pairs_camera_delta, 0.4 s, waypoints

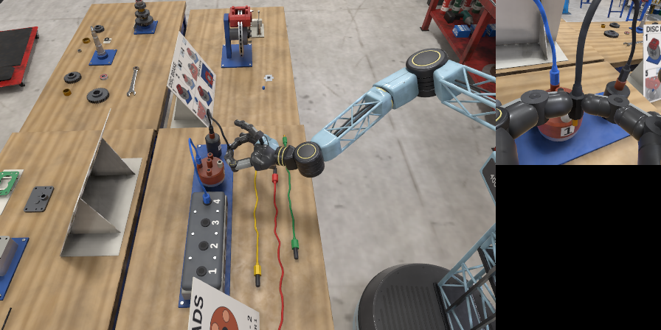R -59 -52 1208, -87 -13 47, 40 -75 53, 8, tips 0 -18 158, 30 95 176, 0 13 160, -30 95 176. Camera 1928, -3 -64 -77

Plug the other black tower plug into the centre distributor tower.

position x=-56 y=-7 z=+2 rotation rx=+1.0 ry=-9.1 rz=+0.8 grip=-8 thumb thumb_x=+0 thumb_y=+14 thumb_z=-8 index index_x=+0 index_y=+0 index_z=+0 middle middle_x=+0 middle_y=-21 middle_z=-13 ring ring_x=+0 ring_y=+0 ring_z=+0
